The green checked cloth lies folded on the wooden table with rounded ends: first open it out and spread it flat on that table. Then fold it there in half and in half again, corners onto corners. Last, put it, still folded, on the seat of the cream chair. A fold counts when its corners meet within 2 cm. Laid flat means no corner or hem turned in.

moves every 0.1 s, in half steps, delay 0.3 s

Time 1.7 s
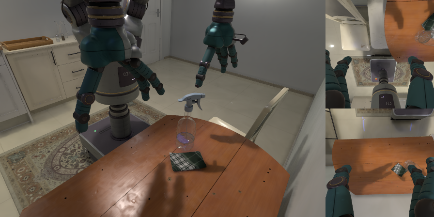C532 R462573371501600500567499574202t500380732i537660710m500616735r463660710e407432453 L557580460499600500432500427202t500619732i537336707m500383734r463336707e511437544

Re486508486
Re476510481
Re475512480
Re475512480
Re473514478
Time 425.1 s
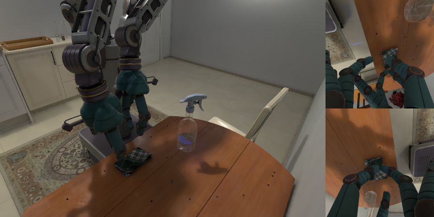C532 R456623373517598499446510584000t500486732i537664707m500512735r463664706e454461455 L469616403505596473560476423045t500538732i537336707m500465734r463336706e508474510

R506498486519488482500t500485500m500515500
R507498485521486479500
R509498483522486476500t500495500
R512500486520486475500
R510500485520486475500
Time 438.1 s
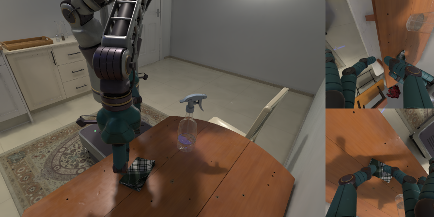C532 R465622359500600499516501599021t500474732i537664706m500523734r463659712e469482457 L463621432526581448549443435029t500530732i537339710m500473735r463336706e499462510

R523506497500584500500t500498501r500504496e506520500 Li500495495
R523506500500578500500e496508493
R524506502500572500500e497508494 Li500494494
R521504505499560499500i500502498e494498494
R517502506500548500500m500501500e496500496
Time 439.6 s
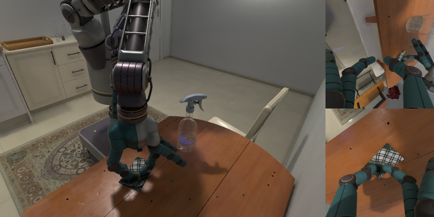C532 R474631358499600500593501536022t500474732i537662709m500524735r463664707e472491456 L463621432526582448550443435029t500530732i537340710m500473735r463336706e500464510

hold
R500502503
hold
R500502503
hold
hold
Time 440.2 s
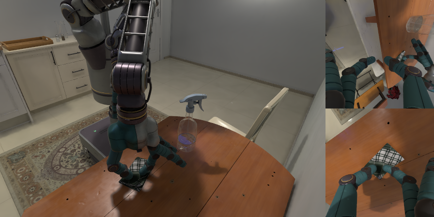C532 R474631358499600500593501536022t500474732i537662709m500524735r463664707e472491456 L463621432526582448550443435029t500530732i537340710m500473735r463336706e500464510

R499502501
R499504501
Rt500499500
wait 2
R494504503500488500500
R489504503500474500500
R482502504500462500500
R480502505500456500500t500499501
R479502507500450500500
R477502505500444500500
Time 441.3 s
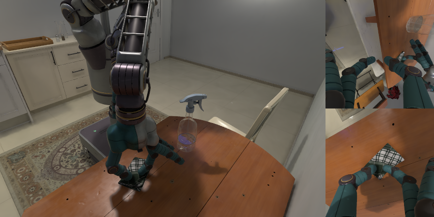C532 R472631358499600500587501549021t500474732i537662709m500524734r463664707e470489455 L463621432526582448550443435029t500530732i537340710m500473735r463336706e500464510

R474504508500438500500
R473502510500432500500
R473504512500428500500
R473502515500426500500m500501501
R476502518500424500500
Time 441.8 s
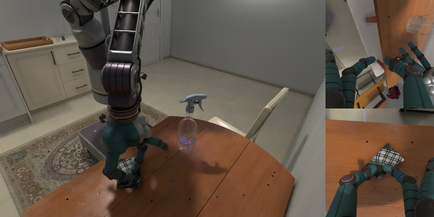C532 R467631359500600499552501586021t500474732i537662709m500524734r463664707e466483453 L463621432526582448550443435029t500530732i537340710m500473735r463336706e500464510

R477504519501422501500t500498501
R480502522501420501500t500498500e461468480
R483502525503420500500t500499500e458468480
R484504529503420500500m500502501e466472485
R485502528503422500500e483484494
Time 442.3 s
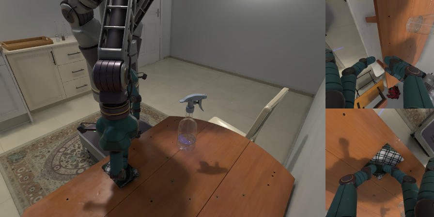C532 R461631363500600498478502598022t500472732i537662709m500523735r463664707e458473450 L463621432526582448550443435029t500530732i537340710m500473735r463336706e500464510

R493502521503422500500m500503501e486490494
R496504513503426500500t500501500e494502494
R498502507503428500500e503508497
R497502503503432500500e504512496
R499502501501436499500m500503500e499510493
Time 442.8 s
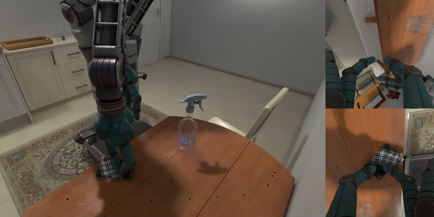C532 R458631367501600499421502561022t500473732i537662709m500523735r463664707e452467448 L463621432526582448550443435029t500530732i537340710m500473735r463336706e500464510

R500502500500442500500e501510496
R500502503500448500500
R500502503501454501500e504510496
R499502501501462501500m500501501e510514499
R500502503500468500500m500500501
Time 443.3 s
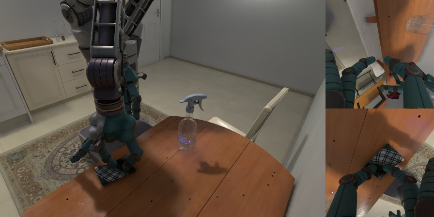C532 R458631367501600499401502512023t500474732i537662709m500525734r463664707e451467448 L463621432526582448550443435029t500530732i537340710m500473735r463336706e500464510

R501502513500482500500
R500502525t500499500
R502502540
R502502548
R503502555m500500501
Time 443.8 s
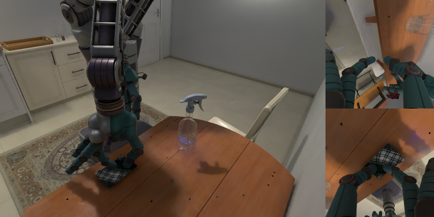C532 R458631370501600500400501492022t500474732i537662709m500524735r463664707e451466448 L463621432526582448550443435029t500530732i537340710m500473735r463336706e500464510

R505502557m500499500
R505502557
R505502554
R502502545m500501500
R502502537
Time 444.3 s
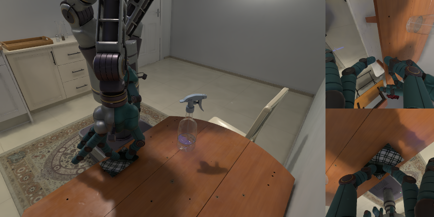C532 R459631381502600499400501493022t500474732i537662709m500523735r463664707e452460454 L463621432526582448550443435029t500530732i537340710m500473735r463336706e500464510

R501502521
Rm500501500
hold
hold
R497502506t500499501 Lt500495500i500496496m500505500
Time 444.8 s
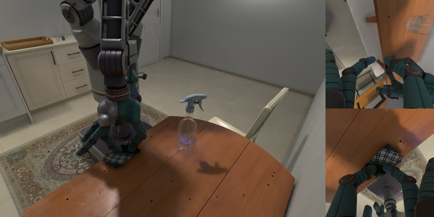C532 R459631388501600500400501493022t500474732i537662709m500524735r463664707e453457457 L463621432526582448550443435029t500530732i537340710m500473735r463336706e500464510

R494502508
R490502510 Lt500495500m500505500
R489502511 Lt500495500m500505500
R490502510 Lt500495500m500505500
R493500510 L500500500t500495500m500505500
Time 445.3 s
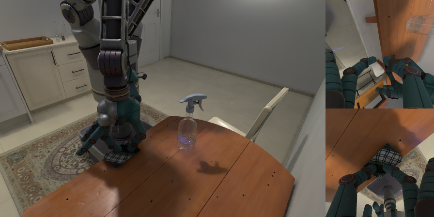C532 R458631389501600500400501493023t500473732i537662709m500524734r463664707e452456457 L463621432526582448550443435019t500525732i537341711m500478735r463336706e500464510

R496496507 L500500486500500503500t500495500m500505500
R497490503501502501500 L500500469503498506500t500495500m500505500
R499480496506510500500 L501500452506496509500t500495500m500506500
R496476490514522500500t500501499 L501498441507494510500t500495500m500506500
R489482477524540499500 L501498429507494513500t500495500m500505500
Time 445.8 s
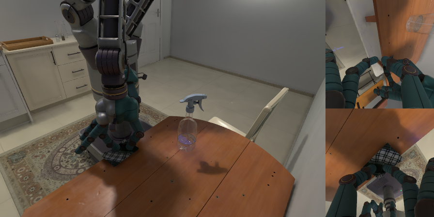C532 R457630390501600500400501493023t500473732i537662709m500524734r463664707e451455457 L463621429525582449551444435006t500518732i537341711m500484735r463336706e500464510

R485494467533554496500 L502498422507494516500t500499500i500495495m500502499
R482508462537556492500 L504498418507494516500t500495498i500497497m500509496r500504504e509524489
R481516463534550489500 L503498419507494516500t500497499i500502501m500506498r500510508e510534485
R485520476526534489500 L501498426507494513500i500502502e510538485
R490522487516520490500 L502500434504496513500i500501500r500507506
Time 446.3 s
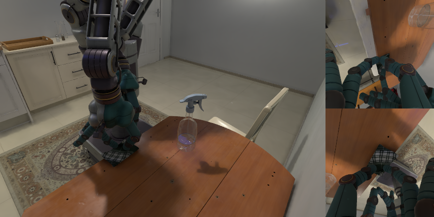C532 R454627384508597523405500532022t500474732i537662709m500524734r463664707e449464448 L463621409518589458561457434000t500514732i537343713m500490735r463338708e498466508

R499518499 L504500446501496510500i500498498m500505498r500509506
R499512501 L505498459500496508500i500498498r500507505
R500506503 L502500479i500496497r500503502
Lr500503502
Rm500499500 Lm500504498r500503502
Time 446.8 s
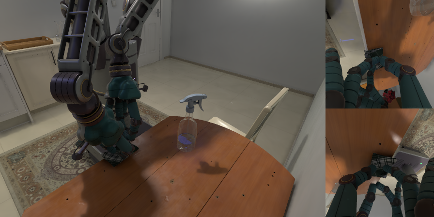C532 R453631382516594531410501544022t500474731i537662709m500524734r463664707e442474437 L463621395511593464567466434000t500514732i537351720m500490735r463352719e500476504

Rt500499501 L500500503t500498499
hold
hold
L494508508497500497500
L488518517496500493500
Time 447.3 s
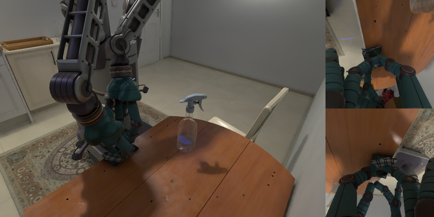C532 R453631382516594530410502544021t500474732i537662709m500523734r463664707e442474437 L463621394511592463567466435000t500514732i537349718m500490735r463354721e500476503

L478526524493502490500
Rm500501500 L477528528490502487500
L476528527487500487500m500503498
L478528524487500484500
L481526521486500483500t500499499
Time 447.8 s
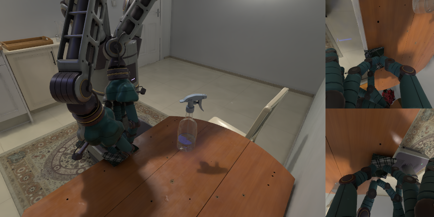C532 R453631381516594530410502544021t500474732i537662709m500524734r463664707e442474437 L460625397516590459565459436000t500514732i537349718m500490735r463354721e494474501

L481522518485500481500t500497498i500497497m500507497r500499499
L484520518483500480500t500492496i500499499m500514494r500502501
Rt500498501m500500501 L484520515482500479500t500488495i500502501m500519492r500508505
L486520514479500476500i500502502r500511507
L488520514479498473500i500502502r500511506
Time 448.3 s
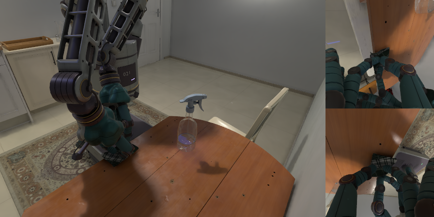C532 R453631381516594530410502544022t500474732i537662709m500524734r463664707e442474437 L456630401528580447558442443000t500514731i537351720m500491734r463355721e483477496

L490522513482498476500t500487495i500501501m500518492r500510505
L493522510483500480500r500508504e447548474
Rt500499500 L498520507487500484500i500502501r500507504e464544480
L503516506490500487500r500506503
Rm500501500 L504510501t500488495i500502501
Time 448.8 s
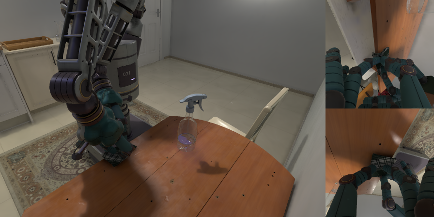C532 R453631382516594530410502544022t500473732i537662709m500524735r463664707e442474437 L453634403542563435545423454000t500514731i537357724m500492734r463370729e468486489

Li500504502
Rt500501500 Li500505503
Li500505503
Li500505503
L501500504
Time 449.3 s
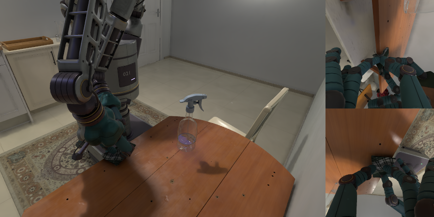C532 R453631382516594531410501544023t500473732i537662709m500524735r463664707e442474437 L453635403545557432540419458000t500514731i537362726m500492734r463375732e464491487

L498500507i500502501
L493498515
L484496524i500501500
R501502501m500500499 L480490531501500501500t500491496i500497498m500514493r500497498
R504502499 L481486532503498503500t500503498i500485491m500499497r500481490
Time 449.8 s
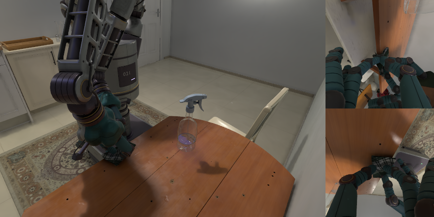C532 R453631381516594531410501544022t500474732i537662709m500524735r463664707e442474437 L452635405545558432540419458000t500514731i537367729m500491734r463375732e464490487

R509502494 L487480532503498503500t500517500i500479486m500482500r500477487
R513502490t500499500 L488478531504498504500t500520501i500481487m500477501r500472482
R514502489m500500501 L493478527503500503500t500518501i500485488m500480502r500477483
R517502489 L496482518t500510501i500488490r500484487
R517502489t500498500 L498490513i500494494
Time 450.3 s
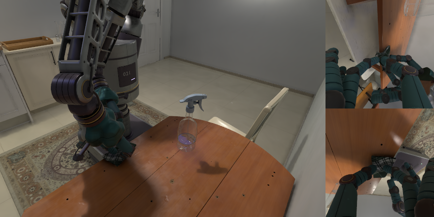C532 R454631380516594531410501544021t500475732i537662709m500524734r463664707e443475437 L448631412544560433542421456020t500526731i537347716m500477734r463352719e464485488

R516502487 Li500494494
R513502490 L500498503i500497497
R510502493
R509502497
hold
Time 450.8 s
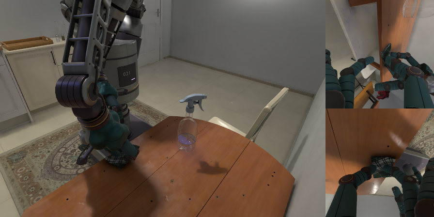C532 R458631377516594531410501544023t500473732i537662709m500524735r463664707e444478436 L448629414544561434543421456040t500535732i537336707m500467735r463336706e464482489

Rt500500501m500499500
hold
hold
L507494496501502510500t500497500m500503500
L514486489504506518500t500495500m500505500
L526476478505510531500t500495500e615456544
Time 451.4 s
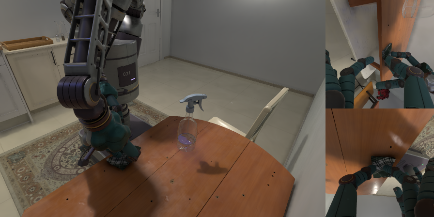C532 R459631376516594531410501544022t500474732i537662709m500524735r463664707e444479436 L448628414544561434543421456040t500535732i537335706m500467735r463336706e464482489

L529474472508512540500t500495500m500505500e642454560
L534470469508514545500t500495500m500505500e652458573
Rt500500499 L534470467506516547500t500495500m500505500
L537480464506514547500t500495500m500505500
L543492461508512545500t500495500m500505500
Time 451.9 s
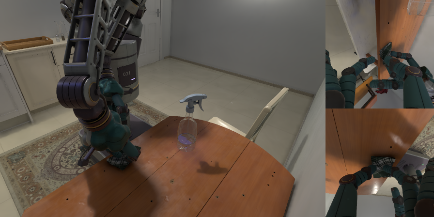C532 R459631376516594530410501544022t500474732i537662709m500524735r463664707e444479436 L452624409523573435558436449026t500529732i537335706m500474735r463336706e489473500

L542500460506512544500t500495500m500505500
R499502501 L542502462507512541500t500495500m500505500
L536502468504510535500t500495500m500505500
L531500472502508528500t500495500m500505500
Rt500500501 L521502482501504521500t500495500m500505500
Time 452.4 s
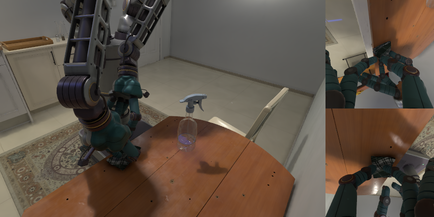C532 R459631376516594530410501544021t500474731i537662709m500524734r463664707e444479436 L459623400491579440571462440013t500522732i537335706m500481735r463336706e512473513

L516500487501502516500t500495500m500505500
R500502503 L506500494500502508500t500495500m500505500
Rm500501501 Lt500499499i500501501m500502499r500500501
Rt500499500 Lt500495498i500505505m500509497r500504504
L500500503t500497499i500510508m500505498r500510508
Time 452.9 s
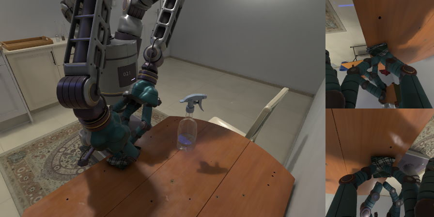C532 R459631376516594530410501544021t500474732i537662709m500523734r463664707e444479436 L465623394472578444574480436000t500515732i537335706m500488735r463336706e516475514

R500502503 Li500510508r500510508
R500502503500502500500 L503502503500504500500t500497499i500508506r500510508
R497502506500508500500 L507502502501512499500i500509506r500508506
R494502508500512500500m500501500 L510504499503520497500i500508506r500508506
R491502511500516500500 L508502500504524496500
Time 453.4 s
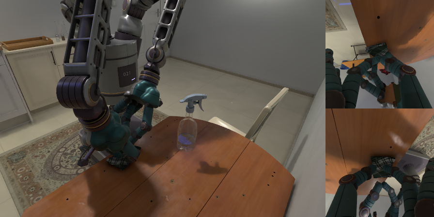C532 R459631376516594531410501544022t500473732i537662709m500523735r463664707e444479436 L465623394472577443573479435000t500514732i537345714m500490735r463345714e516475514

R489502511500518500500 L510502502504522496500i500503502r500503502
R489502511500518500500 L508502503501516496500
R490502510499516501500t500501500m500502501 L506504503500508497500t500498499
R493502510499514501500
R494502508501510501500 Lm500503499
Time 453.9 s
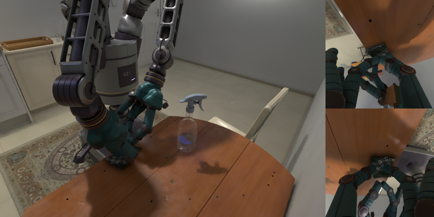C532 R458631377520594528416501555022t500473732i537662709m500523734r463664707e442476436 L467623394464579451561480423000t500514732i537355721m500490735r463354721e507472510

hold
Rm500503501 L500500503500500500500
L501500501
hold
L499502501
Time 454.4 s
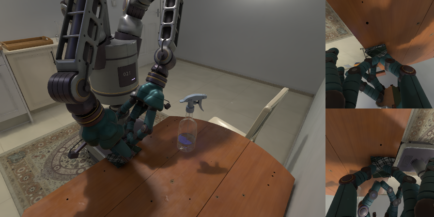C532 R457631378522594527421501562021t500473732i537662709m500523735r463664707e442474437 L467623394463579452559479422000t500514732i537355721m500490735r463354721e507472509

L494512506
L491522508
L490528513
L490526513
L488518514
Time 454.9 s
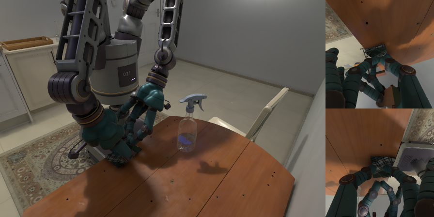C532 R457631378522594527421501562022t500474732i537662709m500524735r463664707e442474437 L467625394463580452559480422000t500514732i537355721m500490735r463354721e507473509

Rt500500499 L484510515t500499499
L483504517
L484502518m500502499
Rt500500501 L484502515499500499500t500496498i500499499m500505497r500499499
Rt500500501 L484502515497502497500t500491496i500502501m500513494r500502501
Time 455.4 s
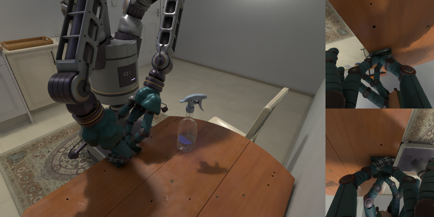C532 R457631378522594527421501562022t500474732i537662709m500524735r463664707e442474437 L464630397463580452559479422000t500515732i537355721m500490735r463354721e510476509

L489504511497500497500t500488495i500508505m500518492r500509505
L493502510497500497500i500511506r500511506
Li500511506r500511506
Li500511506r500510505
Rt500499500 Lt500488495i500509505r500509505
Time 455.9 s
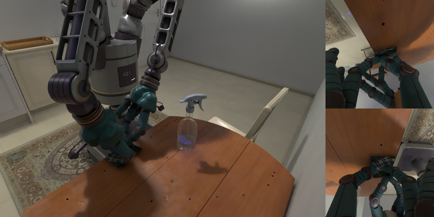C532 R457631378522594527421501562022t500474732i537662709m500524735r463664707e442474437 L460630400465580450558477422000t500514731i537359724m500491734r463360724e513477511

Li500507504r500507504
hold
L497500503497498494500t500488496i500502501m500518492r500503501
L493500504495496483500
L487500510490494473500i500501500
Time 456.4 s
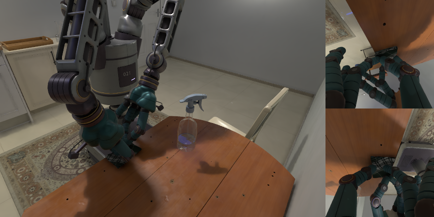C532 R457631378522594527421501562022t500474732i537662709m500524735r463664707e442474437 L460630400465579450558476422000t500513731i537374732m500491734r463374731e513477511

R497502503 L484500510486494466500e494502494
Re508508503 L484504513484492463500e493514487
L483504511481492463500e481520477
Rm500501500 L483508514479490462500e462526464
L481510512478490463500e447530454
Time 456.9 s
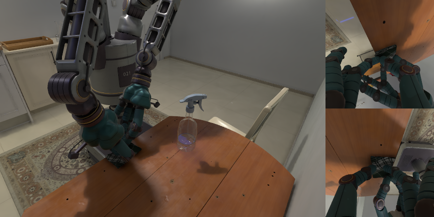C532 R456631378522594527421501561022t500473732i537662709m500524735r463664707e442474437 L459630401483581443554460426000t500513732i537376732m500490734r463376732e513477510

L481512512476488461500e431538444
L483514511476488461500
L486516511476488461500
Rm500501501 L487516510478486463500
L490512507482488473500
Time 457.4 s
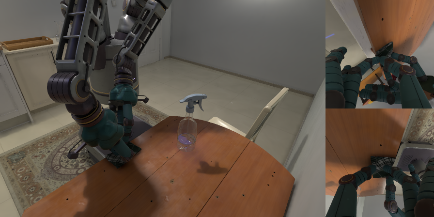C532 R456631378522594527421501562023t500473732i537662709m500524734r463664707e443475437 L456631403513569429542431441000t500513732i537376732m500490734r463376732e500486499

L494510506
Rt500501500
R503502503 L503502503
L501502501501500499500
hold
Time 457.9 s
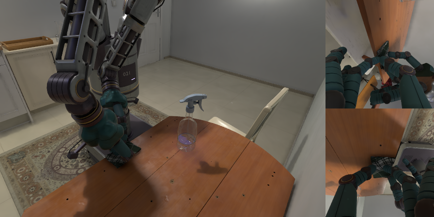C532 R456631378522594527421501562022t500473732i537662709m500524735r463664707e443475437 L454633404532554422529416454000t500513732i537376732m500491734r463376732e485495490

hold
L497498506
L490492510
R500502503 L486486514501500504500
Rt500499500 L484480515506500509500
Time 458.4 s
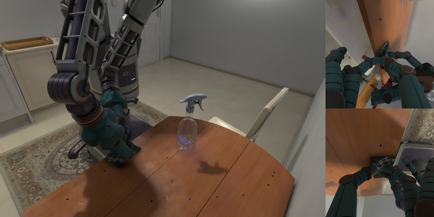C532 R456631378522594527421500562022t500474732i537662709m500524735r463664707e443475437 L454633404533554422529416454000t500513732i537376732m500491734r463376732e484495490

L496472513511506520500
L504464504517512531500e600432562
L518462496521516544500
R503502503m500501500 L528466486522516551500t500491496i500505502m500515493r500505502
Rt500499501 L538472479523516553500t500497498i500512505m500506497r500511505
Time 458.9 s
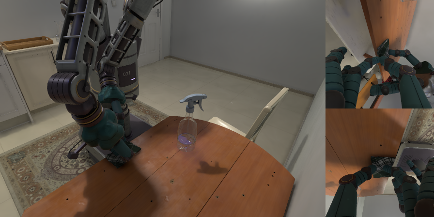C532 R456631378522594527421500561022t500474732i537662709m500524735r463664707e443475437 L451627407523563425537423447000t500513732i537376732m500490734r463376732e493485496

L543480475523516553500t500500499i500501500m500502499r500501501e611482585
R500502503 L540488475518512547500i500488495r500488495
L534494478514508540500i500480491r500480491
L519498488507506524500i500482491r500482491
L509496494i500488493r500488493
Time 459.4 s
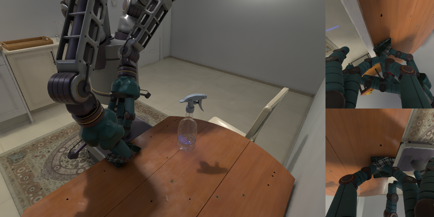C532 R456631378522594527421501562022t500474732i537662709m500524735r463664707e443475437 L458623402486578439557456430000t500514732i537378733m500489734r463377733e519476515

R500502503m500500501 Li500492495m500502499r500492495
Rm500499500 Li500495497
Li500497498r500497498
R501500504t500499500 L501502501500500500500i500498499
R501496504
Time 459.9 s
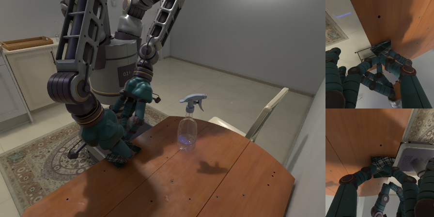C532 R456631378522594527421501561022t500474732i537662709m500524735r463664707e443475437 L460622400476578442559464428000t500515731i537358723m500489734r463358723e520476517

R500490503
R499478501 Lr500499500
R496470501t500501500 Lm500503499
R493468501
R491472503
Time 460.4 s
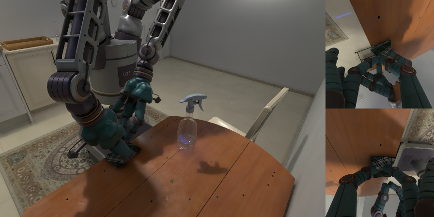C532 R456629378522594527421501562022t500473732i537662709m500524735r463664707e443473438 L460622400476578442559465427000t500514731i537355721m500489734r463355721e520475517

hold
R499496504500500500500
R500502503 L500500503
hold
L499500504i500499500
